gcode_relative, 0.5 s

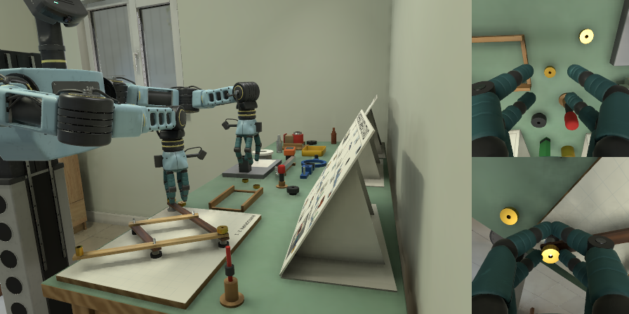R 375 12 36, 0 0 -100, 55 -84 0, 0, tips 19 -4 131, 19 7 131, -19 17 130, -19 -16 130. L 536 261 91, -1 0 -100, 21 98 0, 36, tips 19 26 131, 19 -26 131, -19 -26 131, -19 26 131. Base. Camera 743 -838 326, -22 96 -20, 98 21 -5

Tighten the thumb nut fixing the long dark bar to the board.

T1 G91 G1 X1.8 Y-6.2 Z0.7 A0.1 B-0.4 C-21.0 S0.0
T2 G91 G1 X-0.3 Y-0.1 Z0.3
